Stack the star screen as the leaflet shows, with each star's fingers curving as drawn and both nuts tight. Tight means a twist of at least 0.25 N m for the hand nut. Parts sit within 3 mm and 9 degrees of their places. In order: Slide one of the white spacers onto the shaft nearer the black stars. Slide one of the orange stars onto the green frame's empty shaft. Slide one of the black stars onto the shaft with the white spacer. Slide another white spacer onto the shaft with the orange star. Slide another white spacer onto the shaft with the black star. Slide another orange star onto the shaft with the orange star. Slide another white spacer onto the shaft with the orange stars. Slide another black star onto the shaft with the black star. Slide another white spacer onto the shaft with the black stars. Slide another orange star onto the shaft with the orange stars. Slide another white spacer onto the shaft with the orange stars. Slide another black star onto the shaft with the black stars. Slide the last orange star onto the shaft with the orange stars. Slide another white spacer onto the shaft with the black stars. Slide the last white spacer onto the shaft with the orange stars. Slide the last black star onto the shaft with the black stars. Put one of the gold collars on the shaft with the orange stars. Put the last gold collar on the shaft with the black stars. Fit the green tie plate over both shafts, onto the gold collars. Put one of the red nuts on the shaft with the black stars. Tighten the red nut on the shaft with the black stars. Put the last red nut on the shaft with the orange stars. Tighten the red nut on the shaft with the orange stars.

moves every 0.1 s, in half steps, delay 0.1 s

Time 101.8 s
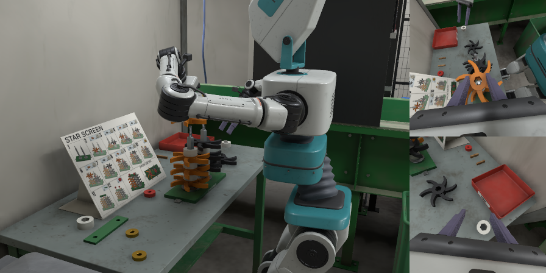C516 R526634749448582475457501590074e614562716 L489581611524582552591500459049e483548505

R505530527e476500502
R500508511
R501500503
hold
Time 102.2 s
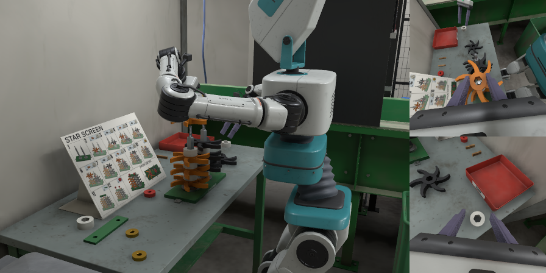C516 R527641756448582475458500591074e608563717 L489581611524582552591500459049e483548505

R500502500 L500502500
R497518501 L500520500
R493534502 L499540497500498500500
R493544502 L498552499
